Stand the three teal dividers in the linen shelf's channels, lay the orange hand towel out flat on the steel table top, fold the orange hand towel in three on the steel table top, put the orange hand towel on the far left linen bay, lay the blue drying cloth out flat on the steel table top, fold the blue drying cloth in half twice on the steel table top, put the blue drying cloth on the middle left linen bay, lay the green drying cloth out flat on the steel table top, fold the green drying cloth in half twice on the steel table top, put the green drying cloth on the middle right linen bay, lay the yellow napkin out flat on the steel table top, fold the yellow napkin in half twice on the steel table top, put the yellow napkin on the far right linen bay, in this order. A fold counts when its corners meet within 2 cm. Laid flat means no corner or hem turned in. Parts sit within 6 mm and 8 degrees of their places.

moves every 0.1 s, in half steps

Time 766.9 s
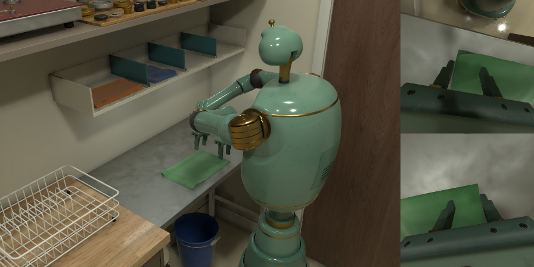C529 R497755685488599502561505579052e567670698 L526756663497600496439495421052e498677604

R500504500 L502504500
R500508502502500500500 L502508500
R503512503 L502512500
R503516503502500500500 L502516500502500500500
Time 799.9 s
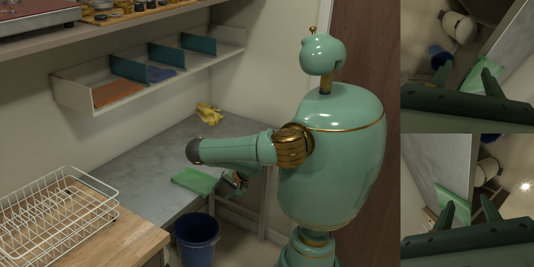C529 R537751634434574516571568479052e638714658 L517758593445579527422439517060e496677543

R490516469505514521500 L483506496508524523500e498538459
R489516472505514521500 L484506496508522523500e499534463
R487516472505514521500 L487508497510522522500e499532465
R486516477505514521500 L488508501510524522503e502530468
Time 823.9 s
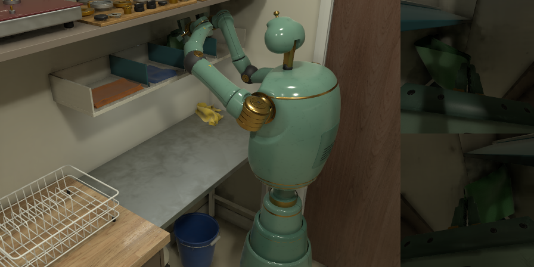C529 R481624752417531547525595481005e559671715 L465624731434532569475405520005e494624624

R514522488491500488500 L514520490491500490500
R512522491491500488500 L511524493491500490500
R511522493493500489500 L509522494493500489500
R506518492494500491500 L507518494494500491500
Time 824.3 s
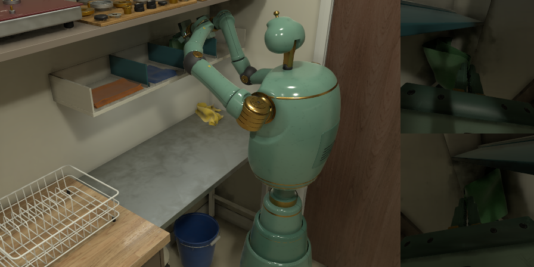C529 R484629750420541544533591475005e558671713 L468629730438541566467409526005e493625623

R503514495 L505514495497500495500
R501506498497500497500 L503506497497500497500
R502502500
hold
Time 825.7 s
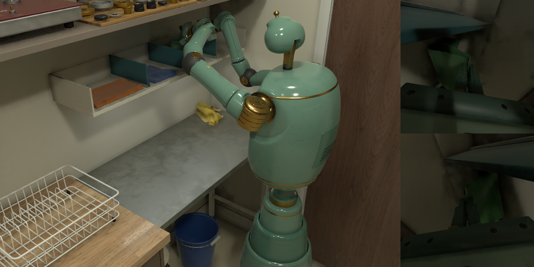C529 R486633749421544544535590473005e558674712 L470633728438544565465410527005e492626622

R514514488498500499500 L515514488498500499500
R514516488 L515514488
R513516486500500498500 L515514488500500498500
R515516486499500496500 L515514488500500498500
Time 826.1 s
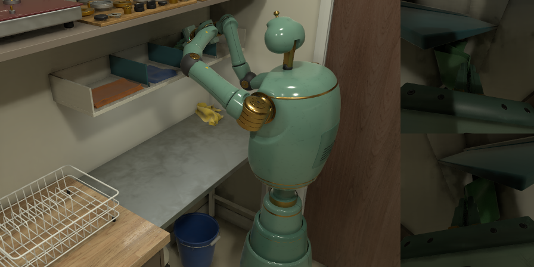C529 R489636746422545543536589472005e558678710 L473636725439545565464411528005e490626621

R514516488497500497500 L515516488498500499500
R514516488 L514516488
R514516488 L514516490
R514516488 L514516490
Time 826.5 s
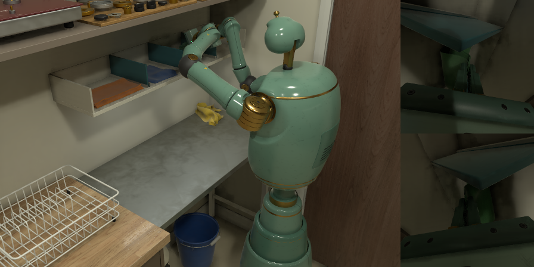C529 R492640744422546543537589471005e558682708 L476640723439546564463411529005e489627619

R514516490500500500500 L514516488
R514514490502500501500 L512516489500500502500
R514516490 L512518489502500501500e494498491
R512516491 L514518488
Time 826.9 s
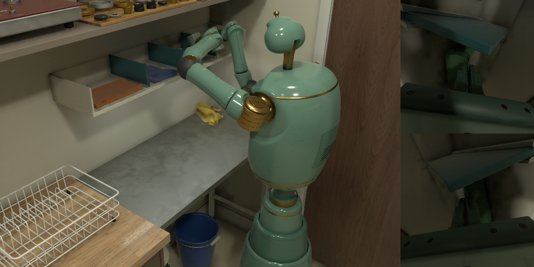C529 R495643742422545543536589473005e559687707 L479644721439545565464411528005e487627618

R512516489500500502500 L514516488500500502500
R512516489 L514516490500500502500
R512518491500500502500 L513516493
R512518491502500501500 L511514493502500501500
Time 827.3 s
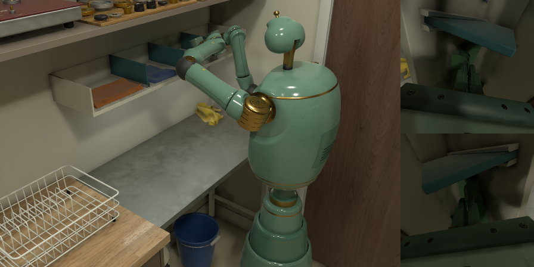C529 R497647739421543544535590473005e561692705 L481647719438544565465410527005e486628617

R512516491503500503500 L512516491503500503500
R512516489503500503500 L512516489503500505500
R510516489503500503500 L512514489503500505500
R510514491503500503500 L512514491503500503500
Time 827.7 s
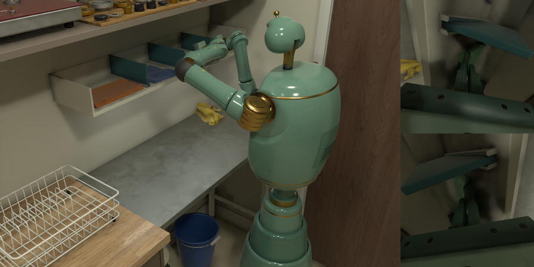C529 R499650738420541545532591475005e565697704 L483650717437541566468409525005e485629616

R508514492503500503500 L511514493503500503500
R507512494503500503500 L507510494
R505508497 L505508495500500502500
R503504497
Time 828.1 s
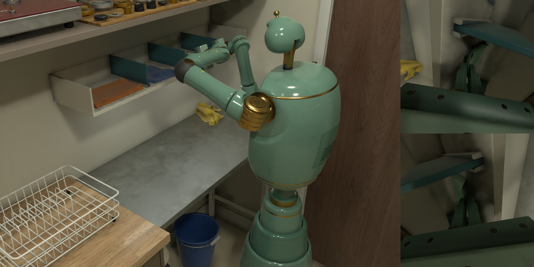C529 R501653736419537546530593477005e568701704 L485653716436538567470408523005e484630616

hold
hold
R498502500498500499500 L499502502500500498500
R495506503497500497500 L495504503497500497500
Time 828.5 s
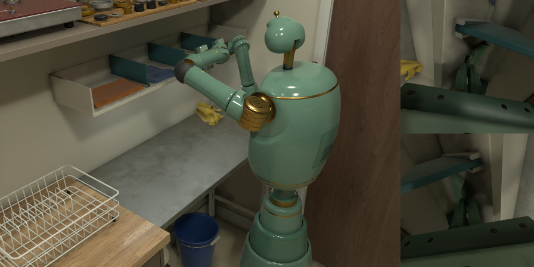C529 R501654736420538545531592476005e568701704 L485654716436539567469408524005e484630616

R493506506497500495500 L493508504495500495500
R495506505497500495500 L495508503497500495500
R497504503497500497500 L497504503
L500500500500500498500
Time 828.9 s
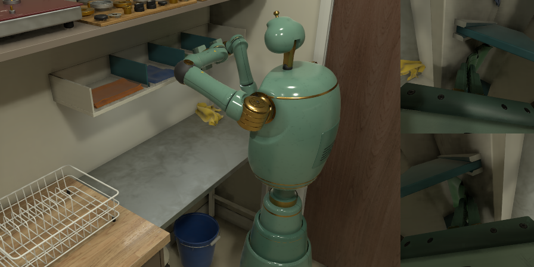C529 R499655738421542544533591474005e567700704 L484655717438542566467409526005e484631616

hold
hold
R501496498500500500517 L500496500500500500517
R502492500 L500492500
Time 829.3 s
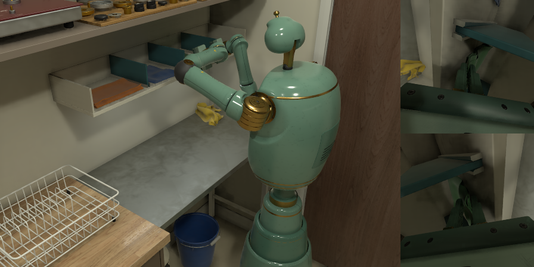C529 R499654738420541544533591474021e567700704 L484655717438542566466409526018e484631616

R502494500
hold
hold
R507498496 L507500494
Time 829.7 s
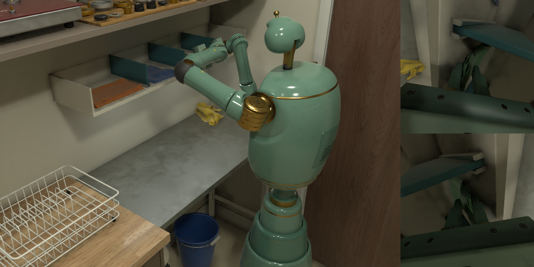C529 R500654737421542544533591474022e566699704 L484654717438542566466409526021e484631616

R540498477 L534502464
R572494457e482514447 L560502437
R566492458 L557496442
R539490474 L536494464
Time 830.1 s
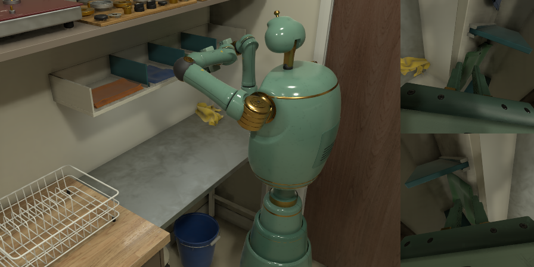C529 R512653730420541544533591474022e564701696 L494654707438541566467409525022e484627614

R515496492 L514494488
hold
hold
hold
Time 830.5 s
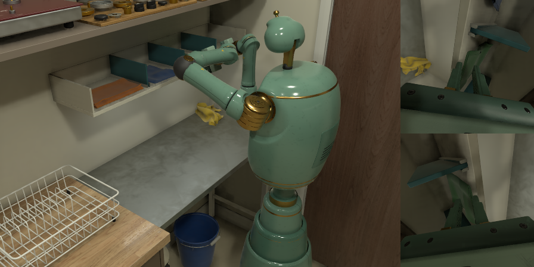C529 R512653731421542544533591474022e562701694 L494654707438542566466410526022e484626613

hold
hold
R500500500e508502516
Re526502547
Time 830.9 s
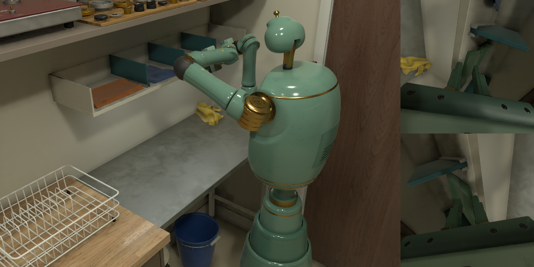C529 R512653730421542544533591474022e563701695 L494654707438542566466410526022e484626613

Re543500570
R502498500e551494580
Re557486585
Re560478582
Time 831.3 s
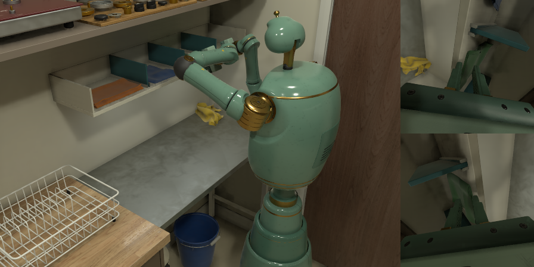C529 R512653730421542545533591474022e573700711 L494654707438542566466410526022e484626613

Re564468581
Re565458578
Re564452572
Re562446567
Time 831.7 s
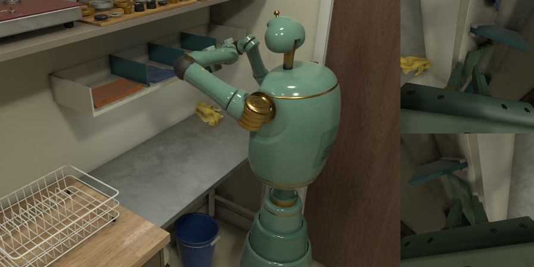C529 R512653730421542545533591474022e586691728 L494654707438542566466409526022e484626613

Re560440559
Re559436551
R501496496498498499500e545440538 L502496500
R500492494497498497500e522452523 L504492499497500497500
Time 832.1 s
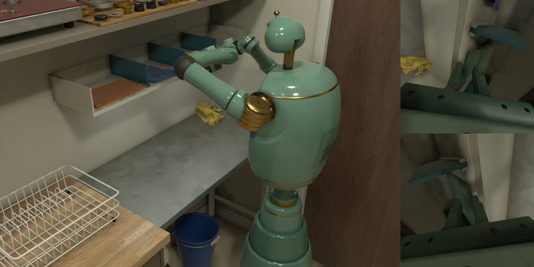C529 R512653730421543545534590473022e597678739 L495653707438542566466410526022e484626613

R497488495495498495500e503462512 L504486501494500493500
R495484495494498491500e487466505 L503482503492500492500
R495480495491500490500 L501478506491500490500
R495478497491500488500 L500476506491500490500
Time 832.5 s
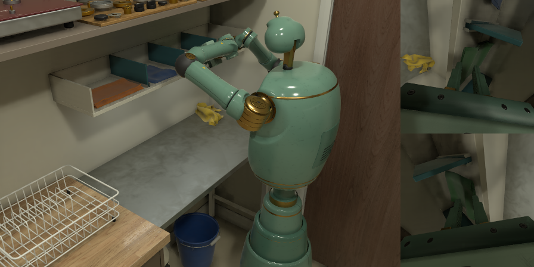C529 R511649729424550542540586469022e595671740 L495649708441550563460414531022e486623614

R494476501491500488500 L495476505493500489500
R491478506491500490500 L491478506493500489500
R488478509494500491500 L488480509494500491500
R486480510494498493500 L485480512494500493500
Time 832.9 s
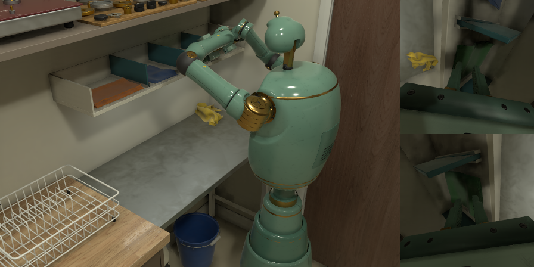C529 R509644731428558539546581464022e592663740 L493645710445558560454419536022e487622614

R485482512494498493500 L483480513494500493500
R483486513494500493500 L483486515494500493500
R484488510497500495500 L485488514496500493500
R488492509497500497500 L488492509497500495500
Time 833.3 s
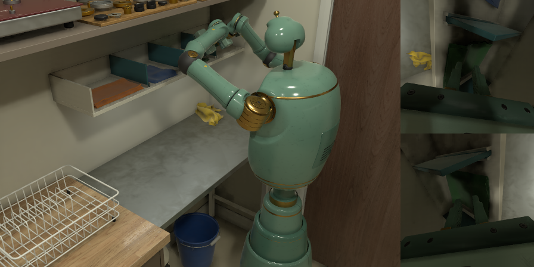C529 R505642733431563536550577461022e588659739 L489642713448563557449423539022e488622616

R493492506 L493496506
R499496502 L499498502
R500498500500500500500
hold
hold
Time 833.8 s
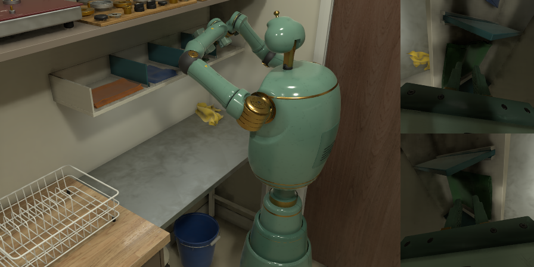C529 R504641734431564535551577461022e587658739 L488642713448564557449424540022e489622617

hold
R502498500503496497500 L504498493
R501498498509492496503 L509498485498500499505
R500496498515488494500 L511500479496498499500
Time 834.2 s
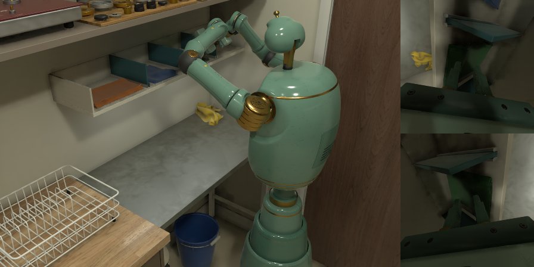C529 R504641734431563536554577467025e587657739 L489642712449565556449424540027e489622616

R497496497521484493495 L514502474496498499500
R495498497524480490500 L516500467495498497500
R495498495526478489500e488508495 L517500463495496497500
R495498495526478489500e488510493 L515500463493496498500
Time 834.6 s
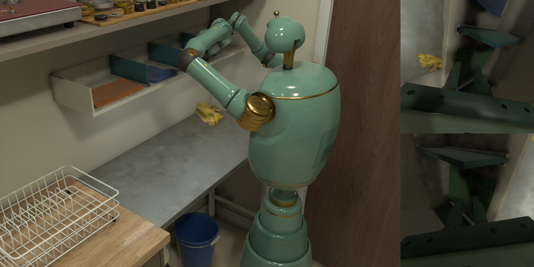C529 R503641733431562537563577490020e585658738 L493642705448567553447426542027e488619613

R495498495526478489500 L511502464493496498503
R493498496528478489500 L509500465493496498500
R492500494528478489503 L506502466495498497500
R490498492526476489500 L502502467497498497500
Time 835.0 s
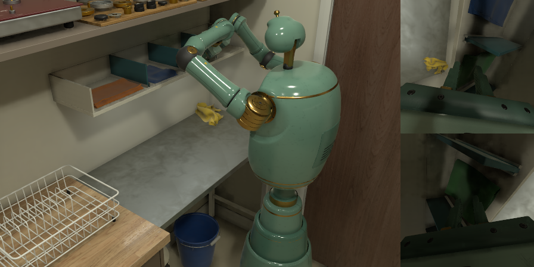C529 R502641733429560537569571517023e584660737 L494643697449570550444429543030e487615608

R490498492526476489497 L500502467498498499500
R487500491526478489500 L497504466
R487502489526478489500 L495508464
R484504487526478489500 L489510466
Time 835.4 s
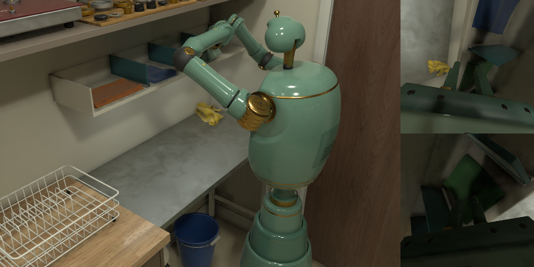C529 R499641731428559537569559542018e582661736 L494644690448570549444429543030e484614602

R482504488526478489500 L487510466
R481502488528478489500e481508488 L487512464
R478502487528478489500 L488514460
R478504485526478489500 L488514460
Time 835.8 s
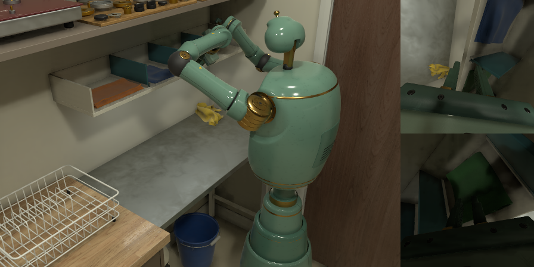C529 R494642728427558536565542564018e578662734 L491647682448570549444429543030e481616595

R478506485526478489500 L488514460
R478508487526478489500 L487514458
R476508488526478489500 L489516455
R471512485526476489500 L489520455
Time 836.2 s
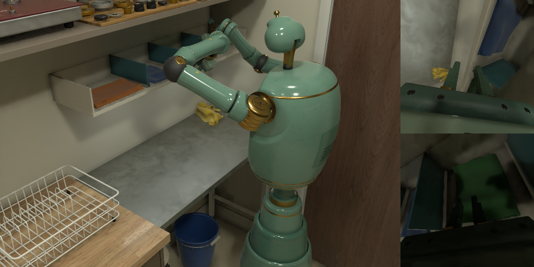C529 R488644725426557535555522580018e575663732 L488650672448570549444429543030e477618586

R469514485526478489500 L488522454
R470518487524480490500 L491524455
R474518486521482493500 L493524458
R479516491515486494500 L494520467
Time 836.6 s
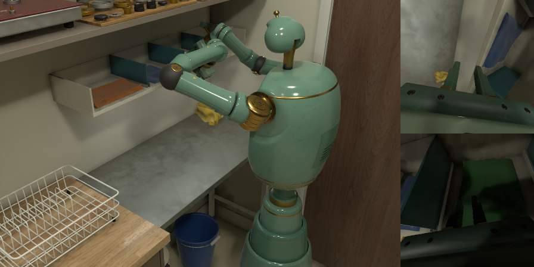C529 R482647722425556534545505589018e572664729 L486655664449570549444429543030e474621577

R484510494511490495500 L496514476
L498508486
hold
hold
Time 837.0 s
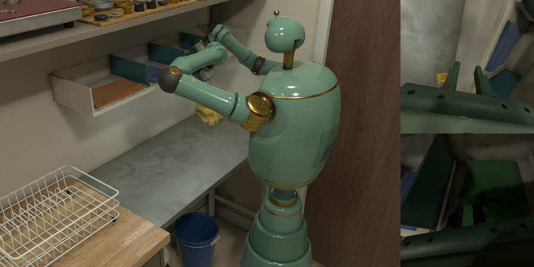C529 R480649722424556534541500591018e571664729 L485657661449571549444429543030e473622574

hold
R500500500 L500498500
hold
hold
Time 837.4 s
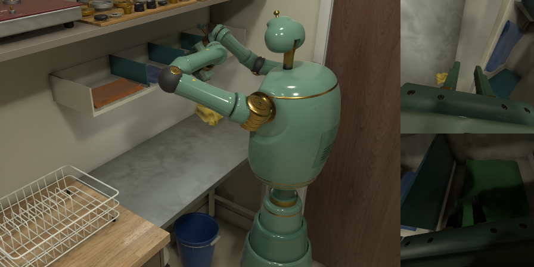C529 R480649722424556534541500591018e571664729 L485657661449571549444429543030e473622574

R502504500
R502508500
R500512500
R498514499
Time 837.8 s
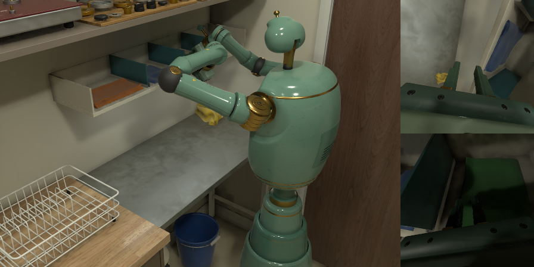C529 R480651722424556534541500591018e572666729 L485657661449571549444429543030e473622574

R498516499
R500518500
R500516500
R500514500
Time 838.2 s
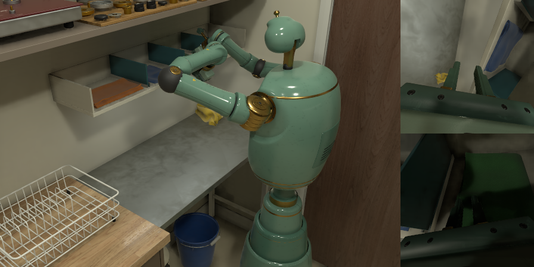C529 R480655722424556534541500591018e572668729 L485657661449571549444429543030e473622574

R498510499
R500506498
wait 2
R500500500
hold
R500498500
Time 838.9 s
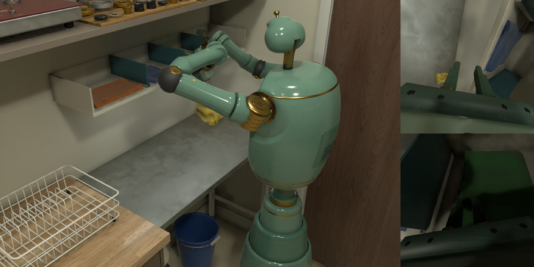C529 R479656722424556534541500591018e573669729 L485657661449571549444429543030e473622574

R497496505
R494492508
R490486511e490496494
R486484512
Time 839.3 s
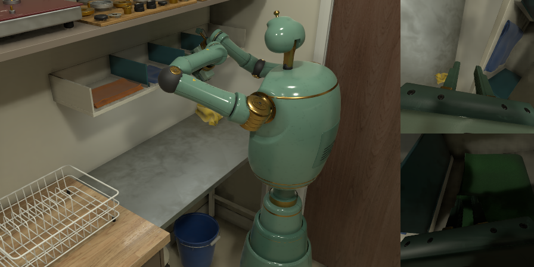C529 R478654723424556533541500591018e572668728 L485657661449571548444429543030e473622574

R485484514
R486486516
R483490515
R481494515
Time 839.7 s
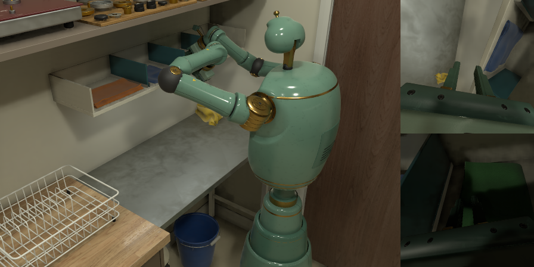C529 R474652727424556533541500591018e569666727 L485657661448571549444429543030e473622574

R480494518
R480496520
R482498517
R480498518
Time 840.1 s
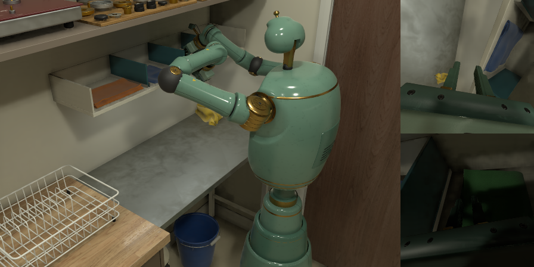C529 R470651731424556533541500591018e568664726 L485657661448571549444429543030e473622574

R480498520
R480498520
R482498517
R481498515
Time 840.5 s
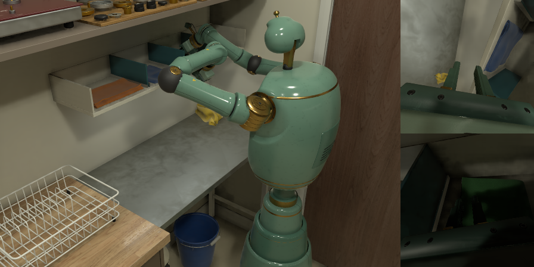C529 R465651735425556533541500591018e565661724 L485657661448571548444429543030e473622574

R481498515
R481500515
R481504513
R480508511
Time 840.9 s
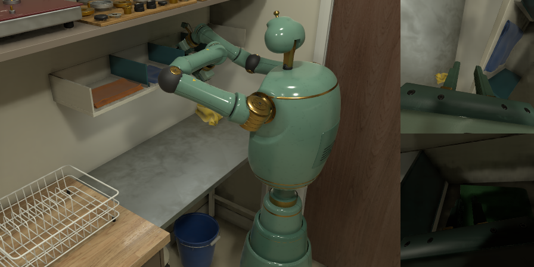C529 R460652738424556533541500591018e563659722 L485657661448571549444429543030e473622574

R480512511
R482516509
R485516506
R489512505
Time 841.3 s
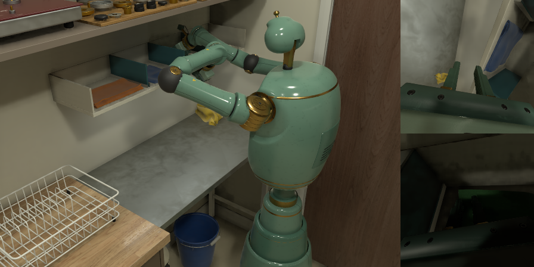C529 R456655740424556533541500591018e561659720 L485657661449571549444429543030e473622574

R493508504
R496508501
R498506500
hold
